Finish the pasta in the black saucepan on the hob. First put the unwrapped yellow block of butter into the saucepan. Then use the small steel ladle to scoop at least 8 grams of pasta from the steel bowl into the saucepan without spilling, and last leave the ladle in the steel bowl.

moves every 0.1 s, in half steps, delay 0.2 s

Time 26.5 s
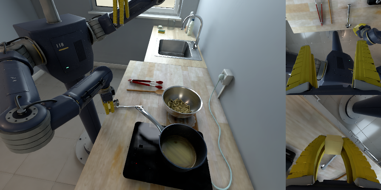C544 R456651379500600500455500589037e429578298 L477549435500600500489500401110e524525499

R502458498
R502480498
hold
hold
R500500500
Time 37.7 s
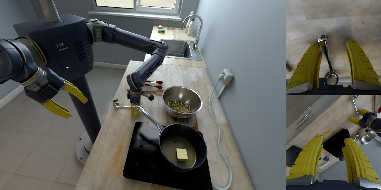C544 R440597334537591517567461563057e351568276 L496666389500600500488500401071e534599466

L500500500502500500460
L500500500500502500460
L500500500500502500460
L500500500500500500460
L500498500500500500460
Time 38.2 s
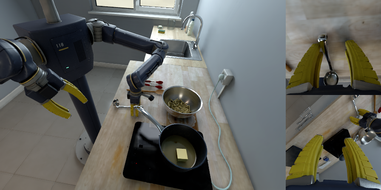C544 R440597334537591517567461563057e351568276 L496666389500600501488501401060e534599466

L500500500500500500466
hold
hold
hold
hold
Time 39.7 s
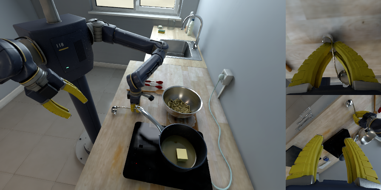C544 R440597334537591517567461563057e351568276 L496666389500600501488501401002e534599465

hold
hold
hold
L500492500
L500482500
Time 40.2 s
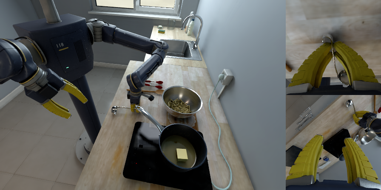C544 R440597334537591517567461563057e351568276 L496666389500600501488501401002e534599465

L500464500
L500442500
L500420500
L500408498
L500412498
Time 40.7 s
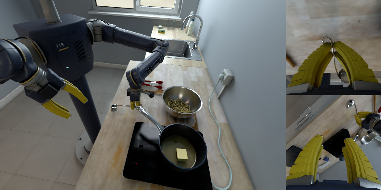C544 R440597334537591517567461563057e351568276 L496658389500600500488500401001e535594465

L500432500e502462498
L500458500
L500482500
hold
hold
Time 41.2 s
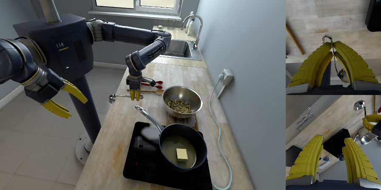C544 R440597334537591517567461563057e351568276 L496638389500600500488501401001e536582465

hold
L506486499502506498500
L512468499504516496500
L520448498508526495500
L526436498509532493500
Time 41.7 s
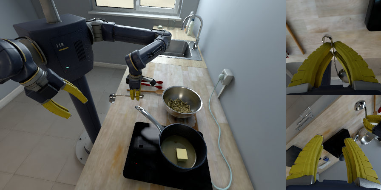C544 R441597334537591517567461563057e351568276 L496637389501600501486501401001e536581464

L528434496509534491500
L528440496509534491500
L528452496509534491500
L528462498509534489500
L528470498507534489500
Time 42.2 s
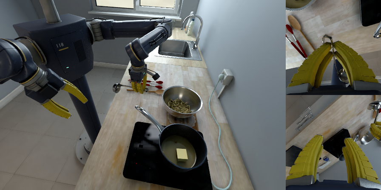C544 R440597334537591517567461563057e351568276 L503621388509599507459510409001e534562462

L528472496507534489500
L528474496507534487500
L526476496505536486500
L528478496503536488500
L528478496503534488500
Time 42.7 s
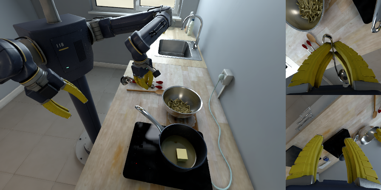C544 R440597334537591517567461563057e351568276 L510613387522597510434522428001e531548461

L528480496503534488500
L528486496503534486500
L528492494501534486500
L528498496499536488500
L528498496499536488500
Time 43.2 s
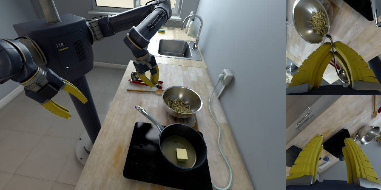C544 R440597334537591517567461563057e351568276 L518608386536593502418533454001e529540463

L528498496499534486500
L526500494497534486500
L526498494495534488500
L528500496495534488500
L528500496495534488500
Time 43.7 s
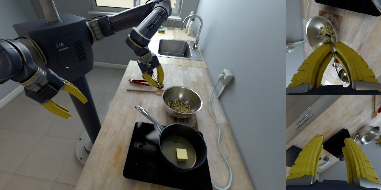C544 R440597334537591517567461563057e351568276 L525607384546588488412544483001e529539470

L526500496495536488500
L526498496493536489500
L526498494491534489500
L528498494491534489500
L528502496491536491500
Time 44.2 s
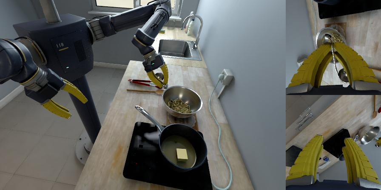C544 R440597334537591517567461563057e351568276 L533607383548581468416553509001e532543482

L526502496491536491500
L526506494489534491500
L526508494489534493500
L526510496487536493500
L526510496487536493500
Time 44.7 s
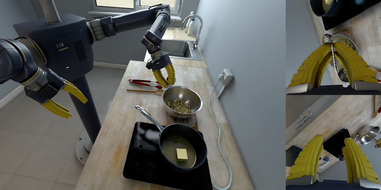C544 R440597334537591517567461563057e351568276 L540608381541574446428562530001e534553496

L526512496488536495500
L524512494488536497500
L524512496488534497500
L524510496488534497500
L522508496490528497500
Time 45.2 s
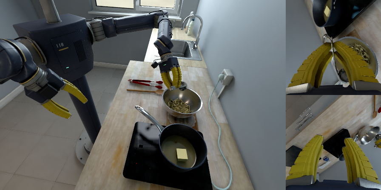C544 R440597334537591517567461563057e351568276 L546611380523565428444570545001e534564508

L516506497492520499500
L508504497
L502500500498502500500
L500498500
L500500500500500498500
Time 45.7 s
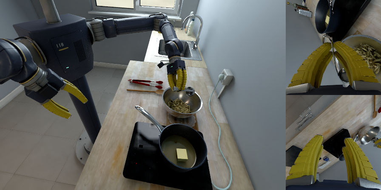C544 R440597334537591517567461563057e351568276 L551613379508558419456575550001e534569511

hold
hold
L504516504
L510538505e502512500
L519562506
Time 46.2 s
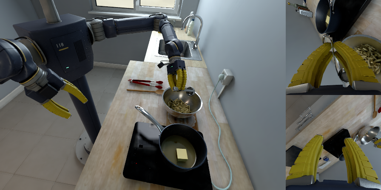C544 R440597334537591517567461563057e351568276 L551613379508558419456575549001e534569512

L521576508502500500500
L519574508
L512564505500500500500
L502550502
L494540499500500502500
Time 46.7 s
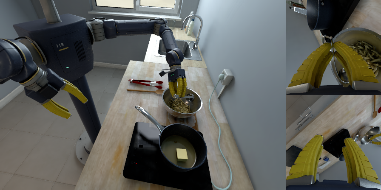C544 R441597334537591517567461563057e351568276 L555629380508559419456575550001e535577511

L492534497500500504500
L492532497498500504500
L490524497495500510500
L490512497494500519500
L490502497490500529500
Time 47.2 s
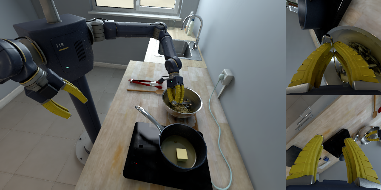C544 R440597334537591517567461563057e351568276 L554640380506558419455574550001e535583510

L488492497489500535500
L486486495487500535500
L481480494487500533500
L479480492489498531500
L477480492488500529500
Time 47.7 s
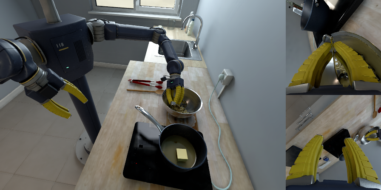C544 R440597334537591517567461563057e351568276 L552640379493551414438565544002e534592511

L475480492488500527500
L479480494488500527500
L490480497490500527500
L500480500490500527500
L510478503490500525500
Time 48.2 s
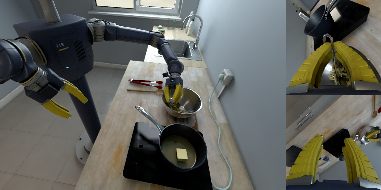C544 R440597334537591517567461563057e351568276 L546634377481540410423551538002e532600512

L516480505490500525500
L523484506490500525500
L525486506490500525500
L525488508490500523500
L525488508492500523500
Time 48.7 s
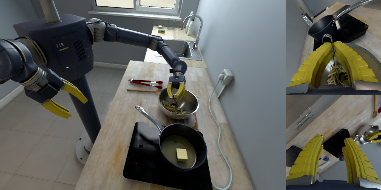C544 R440597334537591517567461563057e351568276 L549629378473527407413534535002e530607512

L521482506494498519500e500504496
L514476505495498514500e502494498
L510464503497500508500
L506458501498500504500
L502454502
